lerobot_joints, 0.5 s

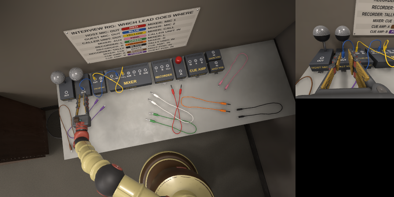R joints -67 40 41 67 -116 61 -32, 545 638 102, 95 22 -21, 24 -97 6, 26. Torso joints 196. Base. Camera 327 219 1294, 21 3 -98, 11 -99 -1
{"j1.pos": -66.5, "j2.pos": 39.8, "j3.pos": 41.2, "j4.pos": 67.2, "j5.pos": -116.3, "j6.pos": 61.4, "j7.pos": -31.8, "grip.pos": 20, "t1.pos": 195.7, "forward.pos": 0.0, "left.pos": 0.0, "turn_left.pos": 0.0}

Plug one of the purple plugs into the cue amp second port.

{"j1.pos": -67.2, "j2.pos": 33.6, "j3.pos": 31.5, "j4.pos": 74.1, "j5.pos": -86.4, "j6.pos": 49.6, "j7.pos": -58.3, "grip.pos": 20, "t1.pos": 195.7, "forward.pos": 0.0, "left.pos": 0.1, "turn_left.pos": 0.0}
